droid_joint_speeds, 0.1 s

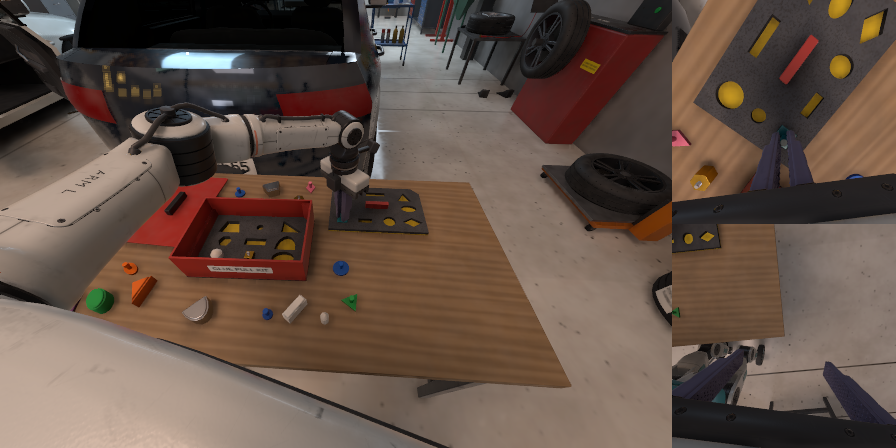R joints -7 114 33 110 -58 104 -148, 336 -380 333, 0 0 -100, 0 -100 0, 128. L joints 85 17 -101 57 93 -78 9, 589 140 30, 0 0 -100, -51 -86 0, 11. Torso joints 376. Base. Head 17 49. Camera 144 23 521, 62 19 -76, 30 -96 0

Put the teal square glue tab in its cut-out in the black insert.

[0.00, 0.00, 0.00, 0.00, 0.00, 0.00, 0.00, 0.00, -0.02, -0.01, 0.00, -0.01, -0.01, 0.01, 0.00, 1.00, 0.000, 0.000, 0.000, 0.00, 0.00, 0.00]
